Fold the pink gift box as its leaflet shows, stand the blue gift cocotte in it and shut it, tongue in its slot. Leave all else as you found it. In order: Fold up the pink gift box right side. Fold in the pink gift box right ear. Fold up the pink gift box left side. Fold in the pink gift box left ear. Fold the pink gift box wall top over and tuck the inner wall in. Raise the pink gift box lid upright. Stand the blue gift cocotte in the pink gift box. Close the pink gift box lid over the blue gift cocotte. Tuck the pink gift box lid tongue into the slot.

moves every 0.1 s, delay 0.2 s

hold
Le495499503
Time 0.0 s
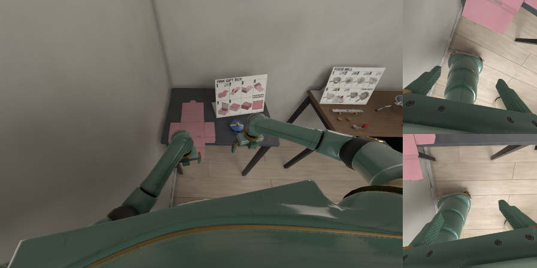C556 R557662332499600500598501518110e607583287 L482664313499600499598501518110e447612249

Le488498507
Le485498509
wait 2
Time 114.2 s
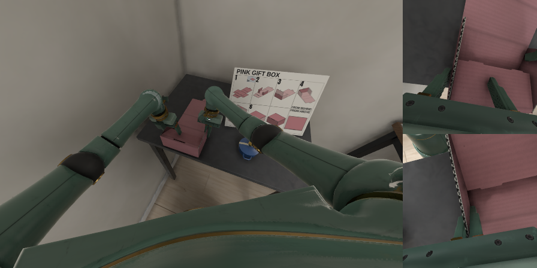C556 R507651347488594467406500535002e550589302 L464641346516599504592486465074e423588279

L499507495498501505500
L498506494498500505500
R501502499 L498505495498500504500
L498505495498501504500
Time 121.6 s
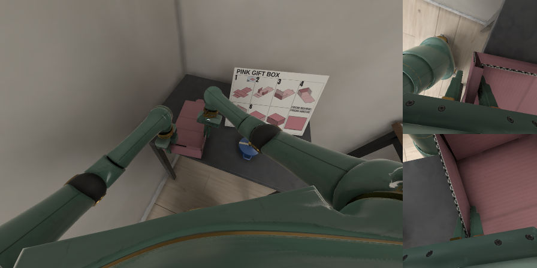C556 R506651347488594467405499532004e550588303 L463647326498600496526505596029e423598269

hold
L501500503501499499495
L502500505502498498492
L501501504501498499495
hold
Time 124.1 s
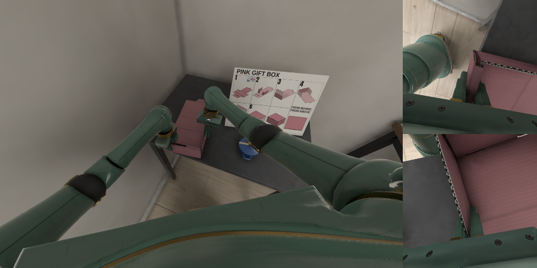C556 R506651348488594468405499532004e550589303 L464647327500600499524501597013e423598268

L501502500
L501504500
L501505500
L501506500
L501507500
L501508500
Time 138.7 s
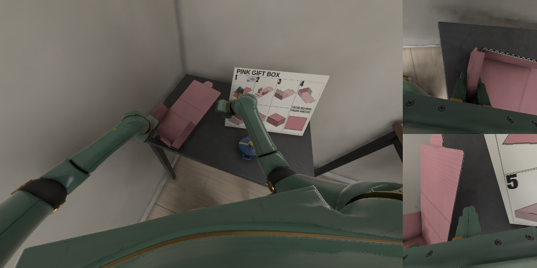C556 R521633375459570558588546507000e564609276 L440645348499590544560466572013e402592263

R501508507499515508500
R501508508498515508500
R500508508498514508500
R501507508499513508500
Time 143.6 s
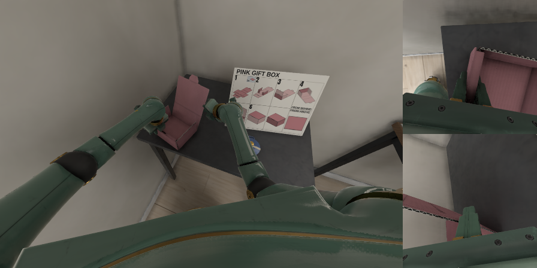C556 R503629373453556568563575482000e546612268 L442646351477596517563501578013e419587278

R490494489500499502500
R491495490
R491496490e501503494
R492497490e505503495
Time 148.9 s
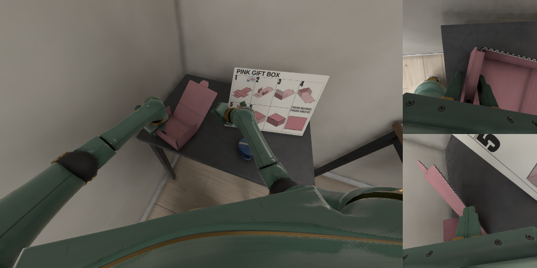C556 R516632371449554567561578484000e566613266 L443646351477596517562501578030e419587279

R513499483496502493510 L504486498
R514500483495502491500 L505483497
R514500483494502491504 L505483496
R513500484494502491500 L505484497
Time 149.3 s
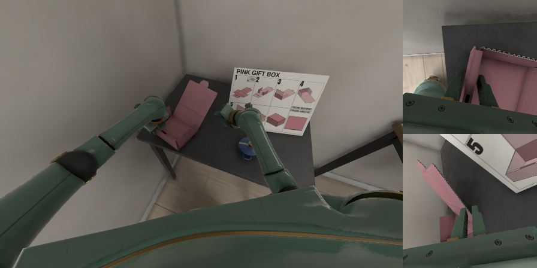C556 R521631364454559566565573480010e568614262 L443643351477596517562501578030e419586279

R514500483494502491504 L504485497
R514501483494502491500 L503486496
R515501484494503491505 L502486496
R515500484494503490500 L502486497501500500500
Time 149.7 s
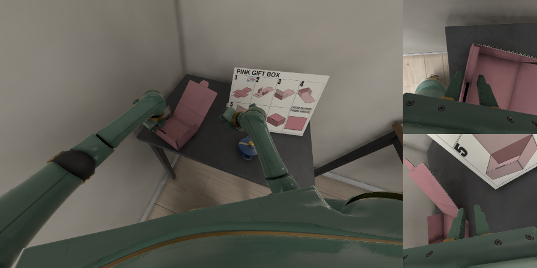C556 R528631356466571561574560471018e569615258 L446636349477596517562501578030e417585279

R516500483494502490504 L501486497501501499495
R516501482494502491500 L501487496502501496500
R516502482494502491505 L501487496504502495494
R516501482494502491500 L501487494505502494500
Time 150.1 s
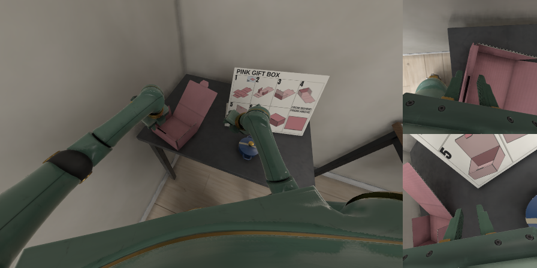C556 R533631349477579556580548465027e569615257 L446630348478596519563500578025e416585279

R516500483494502491504 L500487492505502494495
R517501483494502491500 L500488491505502494500
R517501483494503490505 L500489491505502494496e482500489
R518501482494503490500 L499489490504502494500
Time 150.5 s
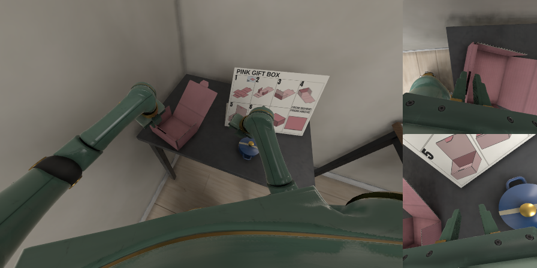C556 R541631342489586550584534459036e568616254 L447625345487596526565489576014e410586275

R518500482494502491504 L497489488504502494500
R518500481494502491500 L497489487505502493500
R518500480494503490505 L498489486505502493497
R519500481493503490500e493501493 L497489485504502494500
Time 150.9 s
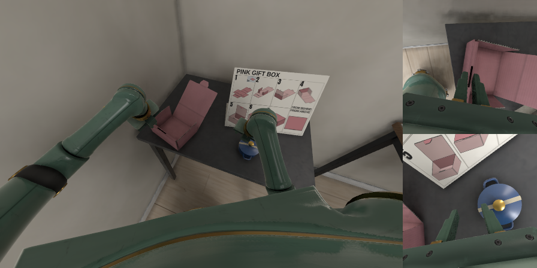C556 R548632334503590543587519454045e565616251 L446620341496594533565477572010e402586269

R518500483494502491500e494501494 L497491486504502495497
R511500489496501495500e495501496 L498495492503501497500
hold
L500499500
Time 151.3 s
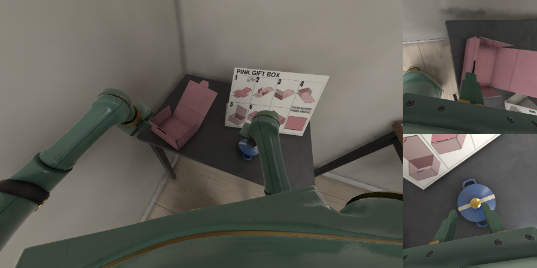C556 R556631326517592534586503450050e563617248 L445615335506591540565466568000e394587262

hold
R500500500500500500497
R501505502500500500497
R503510504
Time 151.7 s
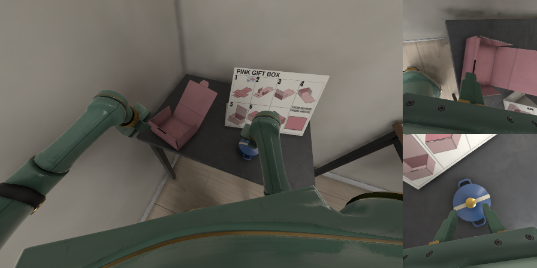C556 R557631325518593533586501449050e562617247 L445615334507591541565465568000e394587261

R504512504
R503512504500500500497
R502512503
R503512503
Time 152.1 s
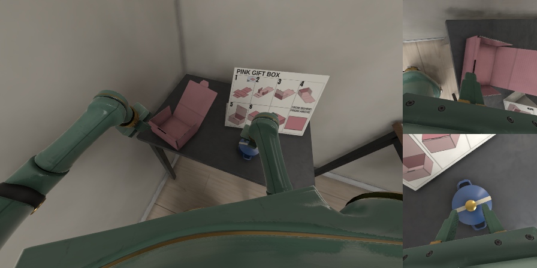C556 R558636327518593533586501449044e567617248 L445615334507591541565465568000e394587261

R503513504
R503511504
R502506502
R501502500500500499497e505499501
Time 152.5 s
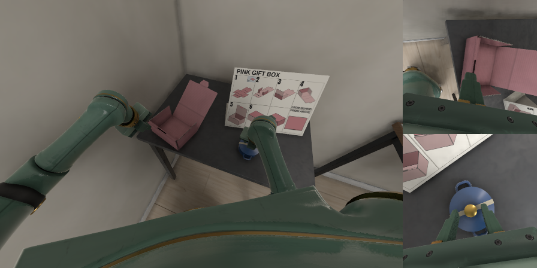C556 R559641328518593533586501449044e570616248 L445615334507591541565465568000e394587261

hold
hold
hold
R500499500500500501460
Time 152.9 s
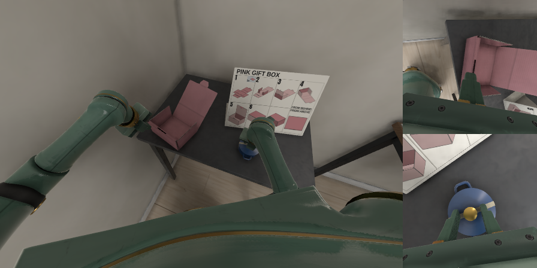C556 R560642329519593533586500449041e572616248 L445615334507591541565465568000e394587261

hold
hold
hold
hold
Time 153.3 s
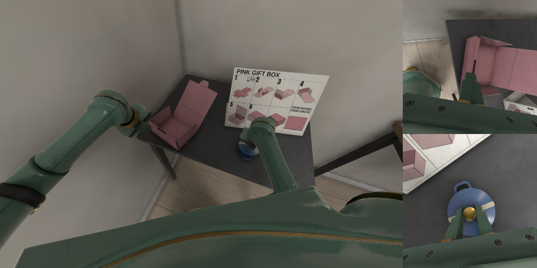C556 R560642329519593533586501449024e572616248 L445615334507591541565465568000e394587261

hold
R499495500501501500500
R498491500
R498489500
R499489499
R499487499
R499488500
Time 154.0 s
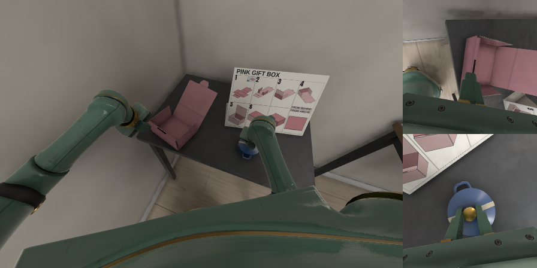C556 R559640329519593533586501449024e570616248 L445615334507591541565465568000e394587261

R499489500
R499490499
hold
R500497499
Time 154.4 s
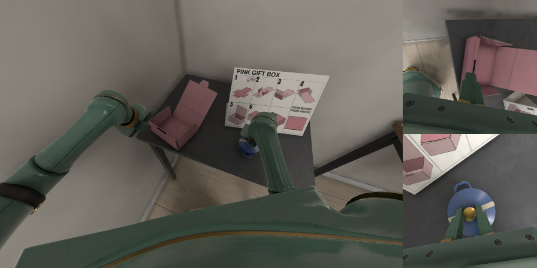C556 R559636329519593533586501449024e567616249 L445615334507591541565465568000e394587261

hold
hold
R492491501500497500500
R484484503500493500500
R481482505501492500500e488499511
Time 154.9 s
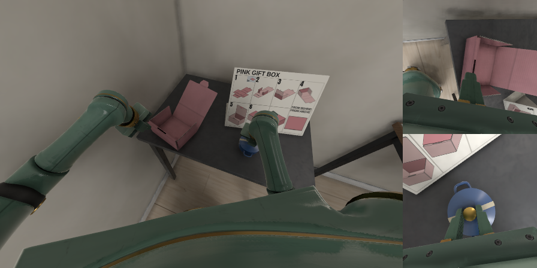C556 R559635329519593533586501449024e566617250 L445615334507591541565465568000e394587261

R482483505501492500500
R482483505500492500500
R480484504500493500500
R479485504500493500500
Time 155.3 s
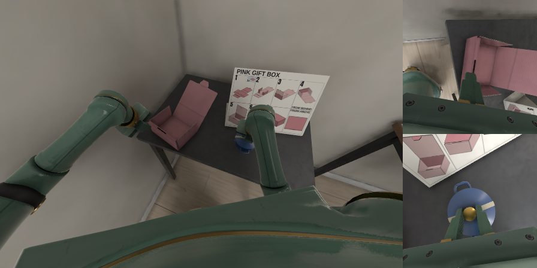C556 R551628331514592535592501460024e558616255 L445615334507591541565465568000e394587261

R480486504500492500500
R480487504501492500500
R480488504501492500500
R480491503500492500500e492497509
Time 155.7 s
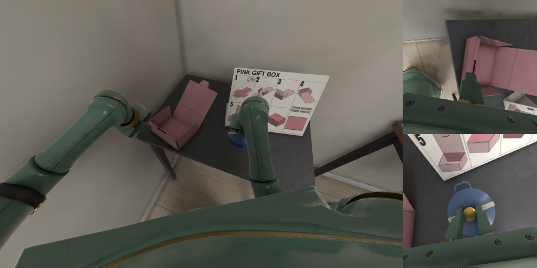C556 R543623333511593536595501469024e551615258 L445615334507591541565465568000e394587261

R479492504500491500500e495497510
R478492506500490500500e493497509
R476492506500489501500e491496510
R476492506501489501500e493496510
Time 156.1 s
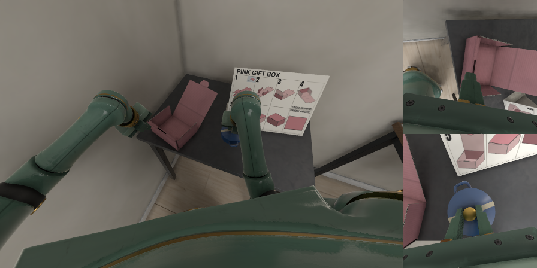C556 R533619335506593537599500484024e547613263 L445615334507591541565465568000e394587261

R477493506501489500500
R477494506500489500500
R476494505500489500500
R476494505500490500500
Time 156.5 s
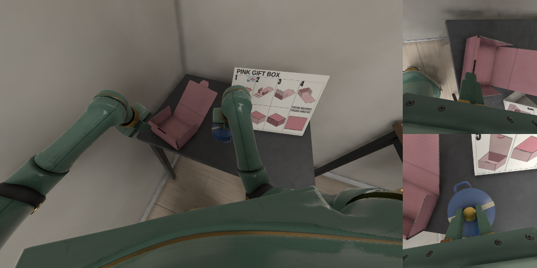C556 R524617338500592538600501498024e545612266 L445615334507591541565465568000e394587261

R476495505500489500500
R476495506501489500500
R476495506501489500500e502494515
R476496507500489501500
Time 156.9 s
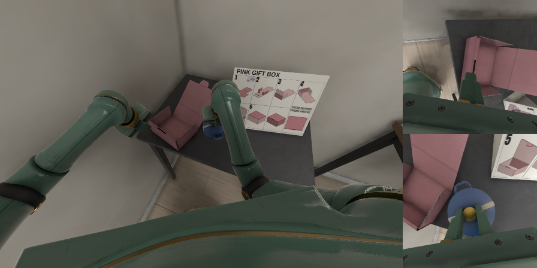C556 R514615341494593537599501515024e542610271 L445615334507591541565465568000e394587261

R477497507500490501500
R477497507500490500500
R477497506500490500500
R476498506501491500500
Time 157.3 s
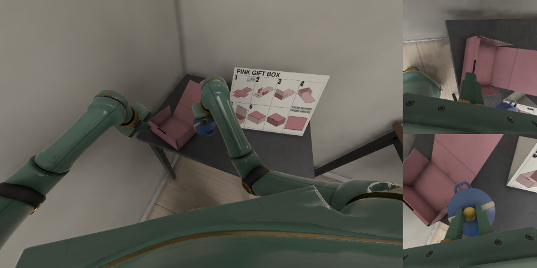C556 R503615345488593536595501530024e543607278 L445615334507591541565465568000e394587261

R476498507501493500500
R475498508500493501500
R473498508500493501500
R473498508500493500500
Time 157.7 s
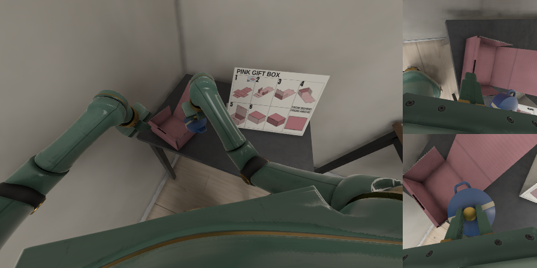C556 R493615348484593534590500543024e541603284 L445615334507591541565465568000e394587261

R474498507501493500500
R475498507501493501500
R477498507500493501500
R478498507500493501500
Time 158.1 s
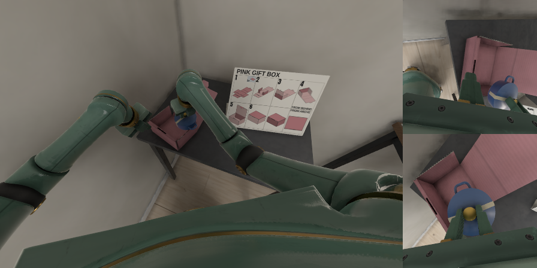C556 R481615352480593532585500553024e537597290 L445615334507591541565465568000e394587261

R480499506500492500500
R483499505501492500500
R486499504501493501500
R489503502500496501500
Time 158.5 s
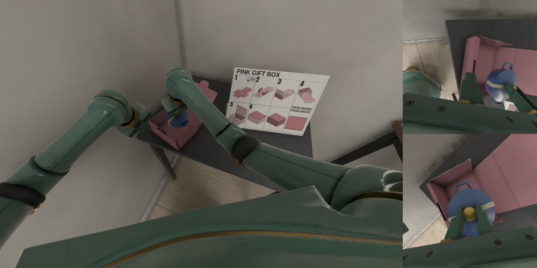C556 R470616356476593529578500563024e533590295 L445615334507591541565465568000e394587261

R491509501500498500500
R493514501
R495519500
R498521499
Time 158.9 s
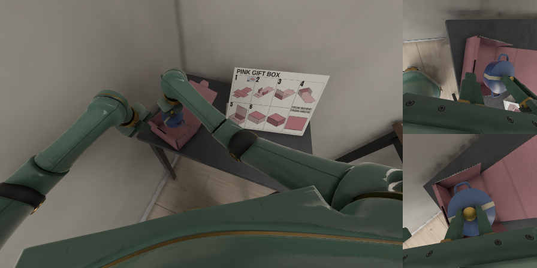C556 R465620357474593528574500568024e531588296 L445615334507591541565465568000e394587261

R500520499
R501519499
R501520499
R501520499
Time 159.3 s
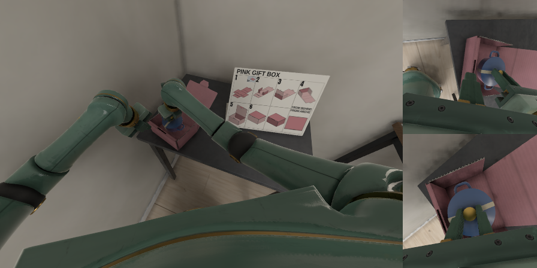C556 R464629358474593528574500568024e531589295 L445615334507591541565465568000e394587261

R501519500
R501511500
hold
hold
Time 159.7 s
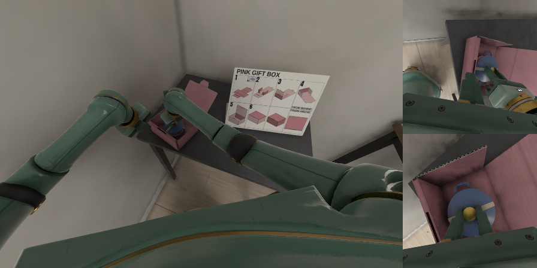C556 R465639358474593528574500568024e531590294 L445615334507591541565465568000e394587261

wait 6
R500499499
R500501498
R500501498
R500500499
